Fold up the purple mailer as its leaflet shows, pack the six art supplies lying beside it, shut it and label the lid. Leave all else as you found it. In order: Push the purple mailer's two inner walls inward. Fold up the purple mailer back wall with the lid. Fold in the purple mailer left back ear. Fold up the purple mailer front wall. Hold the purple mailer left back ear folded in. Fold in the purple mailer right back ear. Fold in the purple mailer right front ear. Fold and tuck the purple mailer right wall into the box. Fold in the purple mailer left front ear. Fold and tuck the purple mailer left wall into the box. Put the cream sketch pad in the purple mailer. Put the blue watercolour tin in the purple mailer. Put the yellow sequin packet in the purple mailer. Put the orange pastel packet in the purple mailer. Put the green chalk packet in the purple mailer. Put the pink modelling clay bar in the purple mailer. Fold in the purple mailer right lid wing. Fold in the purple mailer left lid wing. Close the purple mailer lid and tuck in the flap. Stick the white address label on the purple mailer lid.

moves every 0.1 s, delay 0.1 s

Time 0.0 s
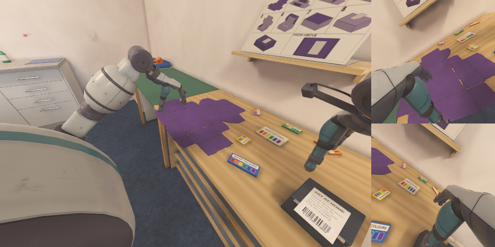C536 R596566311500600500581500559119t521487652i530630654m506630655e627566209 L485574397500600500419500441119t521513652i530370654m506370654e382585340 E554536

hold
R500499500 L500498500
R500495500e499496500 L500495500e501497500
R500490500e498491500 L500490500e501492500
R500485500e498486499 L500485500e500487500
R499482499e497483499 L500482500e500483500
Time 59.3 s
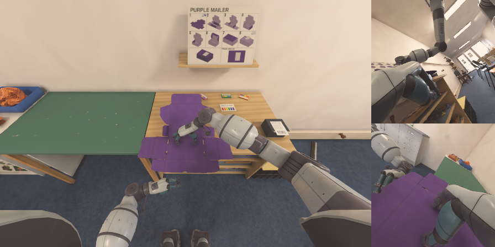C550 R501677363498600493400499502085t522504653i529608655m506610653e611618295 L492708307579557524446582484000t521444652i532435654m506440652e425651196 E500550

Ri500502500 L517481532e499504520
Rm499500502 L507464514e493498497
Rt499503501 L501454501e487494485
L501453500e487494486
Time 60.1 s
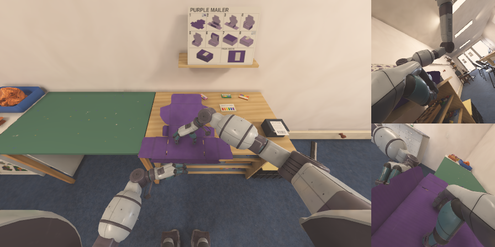C550 R501677362498600493400498502086t522504653i530610655m506610653e611618295 L499685318578558524445582483000t521444652i532435654m506440652e418651200 E500550

L495462511497498509500i497521490e474492504
Ri500499500m500500501 L495467511497498509500t504473487e474493508
Rt499504500 L497474517497498508500
L499481522496499508500m500506497
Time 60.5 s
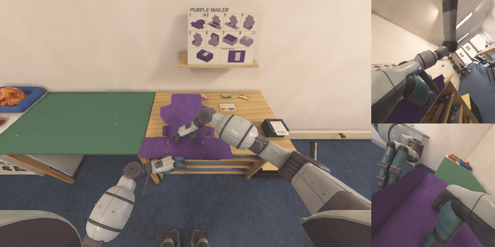C550 R501677362498600493400498502086t522504653i530610655m506610653e611618295 L497670321570567524436574479000t521444652i532435654m506440652e408648201 E500550

L501486528497502508500i496520491
Rt500503501 L501490530497504508500t504474488i496519491
L501496530497505508500t503477489i495516492m501505497
L501501531497506508500t503481492i493511495m501504498
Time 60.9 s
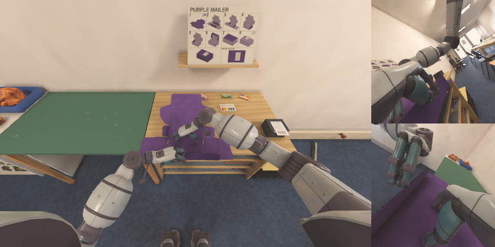C550 R501677362498600493400498502085t522504653i529610655m506610653e611618295 L497664329562576520428565478000t521442651i536439653m506440652e401647214 E500550

Rt499502500 L501506531498507508500t504480491i496515493
Rt499504500 L500508527499507507500t505476489i498520491m501506497
Rt499506500i500498500m500499501 L499504503500501500500t505479491i498518492m501506497
Rt499505500i500499500 L498499477501494493500t503482492i495514494m500505498
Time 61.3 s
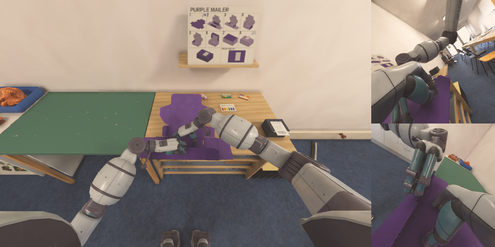C550 R501677362498600493400499502086t522504653i529610655m506610653e611618295 L497665339556582513420557483000t521442651i534437654m506439653e398646232 E500550

Rt499504501 L498502459502490488500t502485493i494511495m500504498
R503515497499500501500t499509501i500499500m499496501 L495504457504492488500t504487494
R510506493503500501500t500519500i500492500m499492501 L485494463503498491500t504489495i498513494m501504498
R519497488507500502500t501531498i500484499m500488500 L473479472501504495500t504485494i498515494m501505498
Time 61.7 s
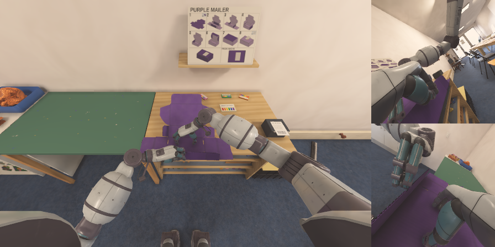C550 R501677362499600493400499502085t522504653i529608655m506610653e611618295 L496664327564574520429567477000t520441651i531435655m506438653e400646211 E500550

R529496480512500502500t503537495i500480498m500486499 L462469486500507500500t505480491i498518492m501506497e468482495
R531498477516500502500t503531493i500479497m500484498 L457470496499508503500t505479490i498519491m500507496
R524506479512500501500t502523493i500481496m500483498 L454476511498507506500t503486494i496513494m500505497
R492500505496500500500t501515496i500485497m500486499 L511508498500498499500t503486494
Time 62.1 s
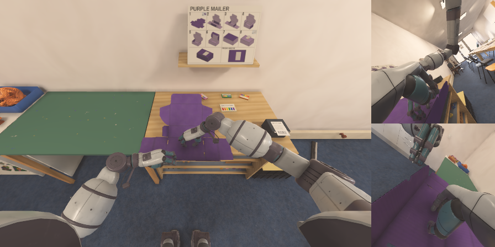C550 R511675355497600508400497502029t523542649i529587653m506595653e625616283 L483653319566573517429568483000t521440650i536438654m506438653e389640204 E500550

Rt500507499i500490498 Lt503484493i493511495m501505498
Lt505483492i497516493m501506497
R503503498 L497499502t505484493
Lt505486494i499516493m501506497
